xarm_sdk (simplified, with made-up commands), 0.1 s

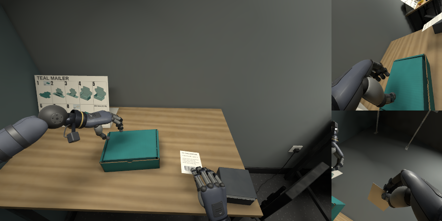R 394 -91 1031, 94 30 -20, 17 10 98, 0, tips 15 44 124, 21 54 125, 4 51 125, -12 47 121, -28 50 110. L 551 229 1047, 15 -19 -97, -62 74 -24, 44, tips 15 -17 124, 21 -76 126, 4 -76 125, -12 -76 121, -28 -79 109. Base. Camera 135 2 1520, 77 2 -64, 3 -100 0
right.set_servo_cartesian([394.3, -90.7, 1031.5, 101.3, 2.2, 108.0])
right.set_gripper_position(0)
right.move_thumb(15.5, 43.6, 123.5)
right.move_index(21.0, 53.6, 125.2)
right.move_middle(4.2, 50.8, 124.5)
right.move_ring(-11.9, 47.4, 120.9)
right.move_little(-27.8, 49.8, 109.6)
left.set_servo_cartesian([550.8, 228.9, 1046.9, -166.0, -0.1, -140.2])
left.set_gripper_position(392)
left.move_thumb(14.6, -17.0, 124.5)
left.move_index(21.1, -76.3, 125.5)
left.move_middle(4.3, -76.4, 125.0)
left.move_ring(-12.2, -76.4, 121.4)
left.move_little(-27.6, -79.2, 108.7)
base.move(0.0, 0.0, 0.0)

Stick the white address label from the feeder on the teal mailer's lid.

right.set_servo_cartesian([410.8, -57.3, 1034.2, 102.9, 2.3, 108.8])
right.set_gripper_position(5)
right.move_thumb(17.6, 81.6, 99.5)
right.move_index(19.3, 30.2, 112.6)
right.move_middle(4.9, 40.4, 118.8)
right.move_ring(-11.0, 42.3, 118.7)
right.move_little(-27.7, 49.8, 109.6)
left.set_servo_cartesian([562.7, 229.8, 1047.2, -168.5, -0.1, -145.4])
left.move_thumb(14.7, -17.1, 124.5)
left.move_index(21.2, -75.6, 125.5)
